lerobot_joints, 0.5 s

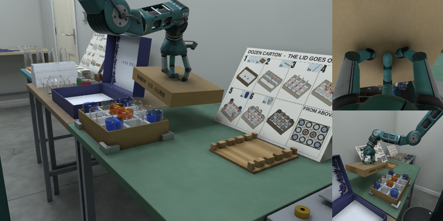R joints -2 27 73 29 -73 132, 578 73 155, 0 0 -100, -66 -75 0, 29, tips 0 -26 149, 24 14 153, 13 -7 128. Torso joints 826. Base. Camera -221 -672 363, 69 67 -28, 70 -71 0
{"j1.pos": -2.5, "j2.pos": 27.3, "j3.pos": 73.1, "j4.pos": 29.2, "j5.pos": -72.6, "j6.pos": 131.9, "grip.pos": 19, "thumb_x.pos": 0.0, "thumb_y.pos": -26.1, "thumb_z.pos": 148.5, "index_x.pos": 23.7, "index_y.pos": 13.7, "index_z.pos": 152.6, "middle_x.pos": 12.7, "middle_y.pos": -7.4, "middle_z.pos": 128.3, "t1.pos": 826.3, "forward.pos": 0.0, "left.pos": 0.0, "turn_left.pos": 0.0}

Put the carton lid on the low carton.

{"j1.pos": -3.6, "j2.pos": 26.7, "j3.pos": 74.3, "j4.pos": 26.3, "j5.pos": -72.3, "j6.pos": 132.5, "grip.pos": 20, "thumb_x.pos": 0.0, "thumb_y.pos": -28.9, "thumb_z.pos": 148.5, "index_x.pos": 24.0, "index_y.pos": 13.3, "index_z.pos": 152.6, "middle_x.pos": 11.8, "middle_y.pos": -6.4, "middle_z.pos": 128.2, "t1.pos": 826.3, "forward.pos": 0.0, "left.pos": 0.0, "turn_left.pos": 0.0}
